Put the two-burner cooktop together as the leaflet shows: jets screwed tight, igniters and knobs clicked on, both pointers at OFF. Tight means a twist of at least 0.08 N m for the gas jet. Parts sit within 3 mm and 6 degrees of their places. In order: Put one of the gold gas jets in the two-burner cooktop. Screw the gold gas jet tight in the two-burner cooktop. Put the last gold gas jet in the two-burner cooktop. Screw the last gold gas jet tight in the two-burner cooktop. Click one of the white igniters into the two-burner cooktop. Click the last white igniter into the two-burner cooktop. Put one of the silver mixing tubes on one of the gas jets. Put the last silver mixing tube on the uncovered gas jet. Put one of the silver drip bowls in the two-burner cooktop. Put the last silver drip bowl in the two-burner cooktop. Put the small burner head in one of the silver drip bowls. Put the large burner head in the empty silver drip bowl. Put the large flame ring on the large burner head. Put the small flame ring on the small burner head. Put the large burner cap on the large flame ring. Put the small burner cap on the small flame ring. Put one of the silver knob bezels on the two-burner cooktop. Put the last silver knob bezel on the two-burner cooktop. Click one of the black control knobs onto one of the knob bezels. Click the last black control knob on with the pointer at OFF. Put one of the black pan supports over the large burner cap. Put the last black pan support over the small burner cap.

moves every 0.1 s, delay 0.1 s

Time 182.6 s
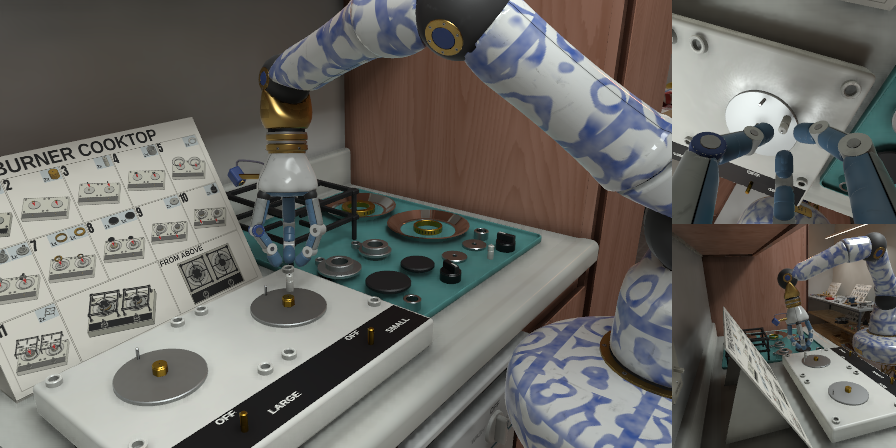C521 R481595455501599486584507554022t500480647i516509646m483510647e532505406

R499505493515499499500
hold
R500501499
R500500500501500500500
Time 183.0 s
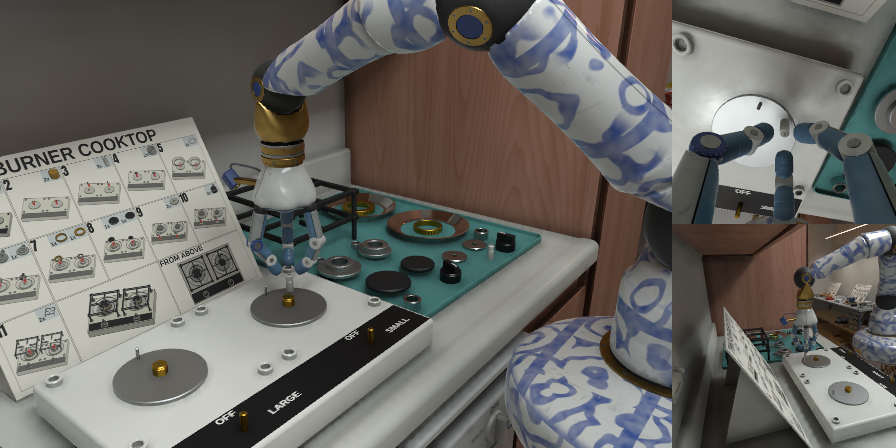C521 R481596453501600499583500555022t500480647i516509646m483510647e533504399

hold
hold
R501506500
R501512500
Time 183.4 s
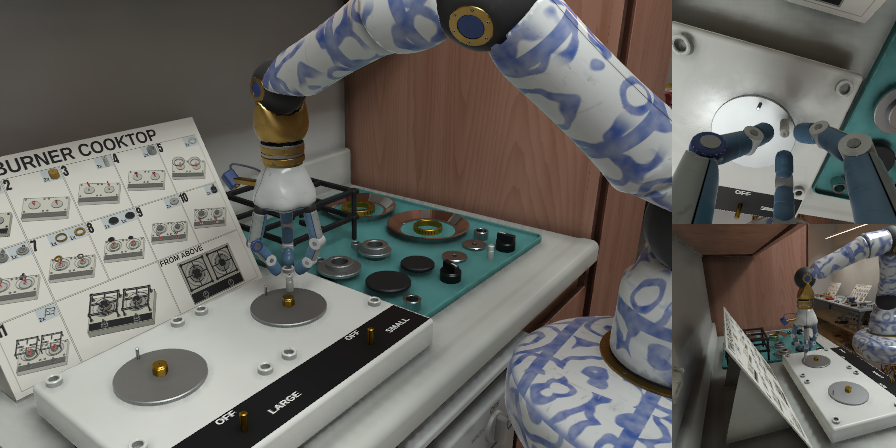C521 R481597453501600499583499555022t500480647i516509646m483510647e533504399

R501513500
R501511501
R501507501
hold
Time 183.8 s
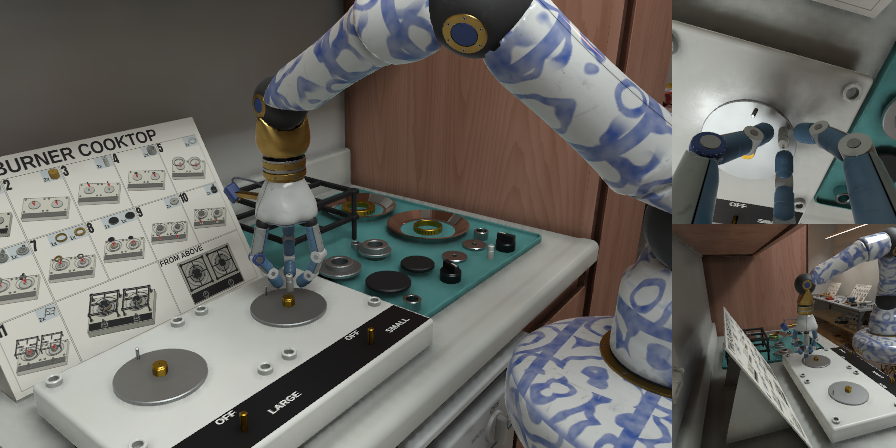C521 R481602454501600499583499555022t500480647i516509646m483510647e532506399

hold
Rt500503500i498499500m502499500
Rt500505500i496498500m504497500
Rt500505500
Rt500505500i496498500m504497500
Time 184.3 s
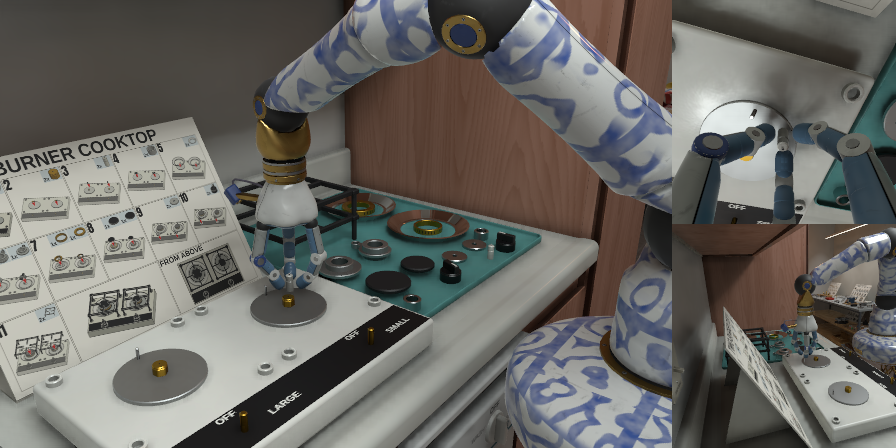C521 R481602454501600499583499555015t500485647i514508646m486508647e532506399

Rt500505500i496498500m505498500
Rt500505500i496498500m505498500
Rt500505500i496497500m505497500
Rt500502499i497498498m503498498
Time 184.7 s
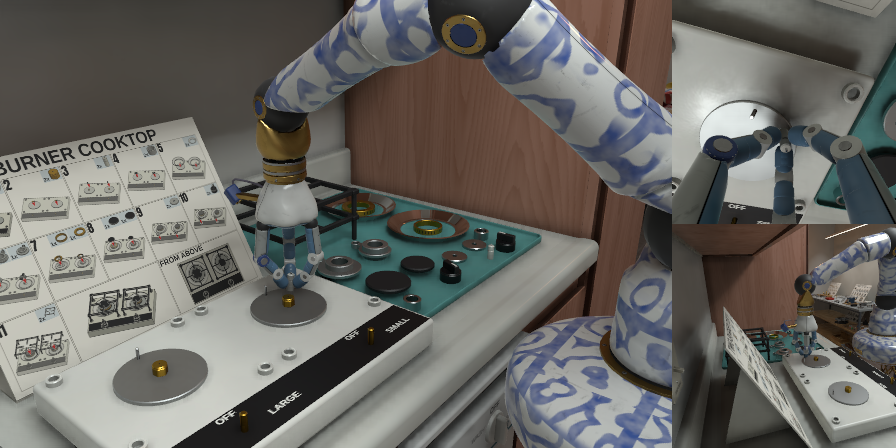C521 R481602454501600499583499555008t500489647i511507647m489506647e532506399

Rt500505496i493496495m507495495
hold
Rt500505497
Ri494497497m506497496
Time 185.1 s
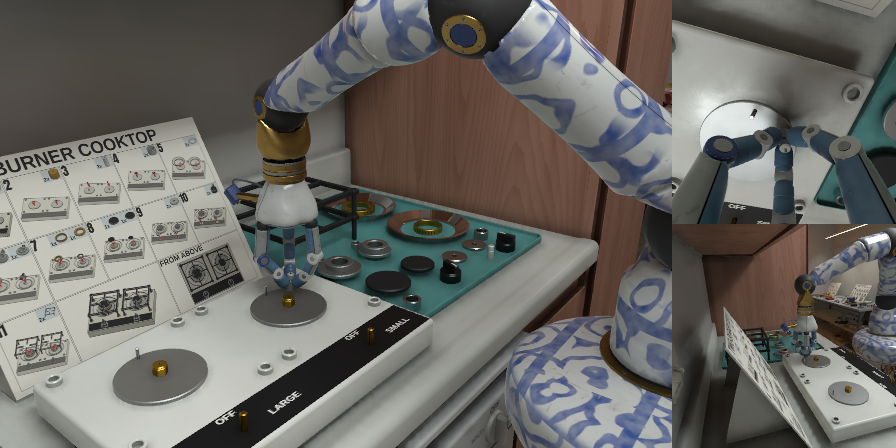C521 R481602454501600499583499555006t500489646i510506646m490505646e532506399

hold
Rm506497497
hold
R500499500
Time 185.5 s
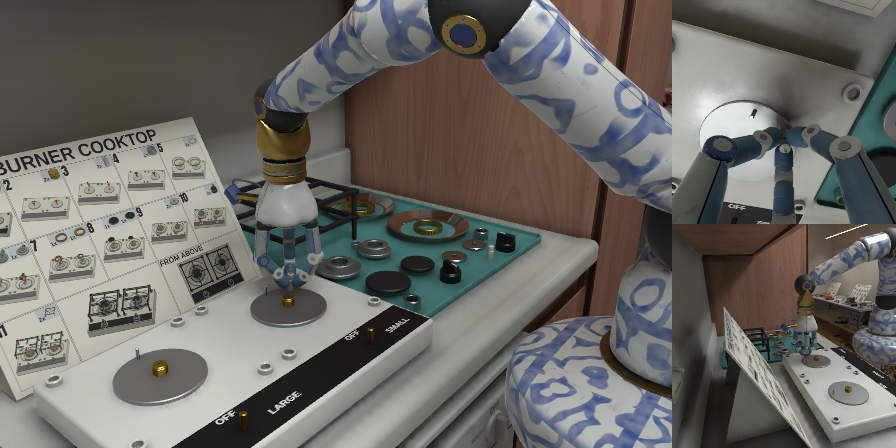C521 R481602454501600499583499555007t500489646i510506646m490506646e532506399

R500496500
R499491500
R497485499
R492482497
